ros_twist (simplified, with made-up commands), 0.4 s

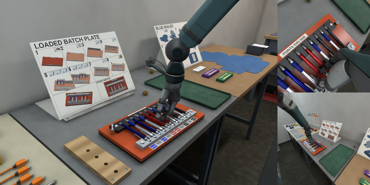R 365 -446 58, 60 -1 -80, -80 2 -60, 9, tips 15 30 124, 16 63 125, 6 44 74. Base. Camera 930 -78 460, -69 -58 -42, -66 75 5

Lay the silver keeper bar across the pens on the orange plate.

twist: {linear: {x: -0.002, y: -0.001, z: 0.049}, angular: {x: 0.00, y: 0.00, z: 0.00}}
gripper: {position: 0.008}
thumb: {thumb_x: 0.000, thumb_y: 0.000, thumb_z: 0.000}
index: {index_x: 0.000, index_y: 0.000, index_z: 0.000}
middle: {middle_x: 0.000, middle_y: 0.000, middle_z: 0.000}
cmd_vel: {linear: {x: 0.000, y: 0.000}, angular: {z: 0.000}}
